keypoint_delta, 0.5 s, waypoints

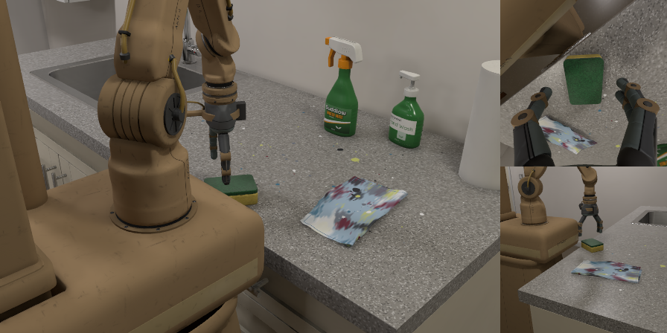R -50 429 832, 1 100 -1, -18 1 98, 86, tips 0 -50 123, 10 49 124, -10 50 124. Camera 505, 0 46 89, 100 0 0

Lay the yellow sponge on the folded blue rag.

R506521501499499496498499505t500498499i500502499m500502499
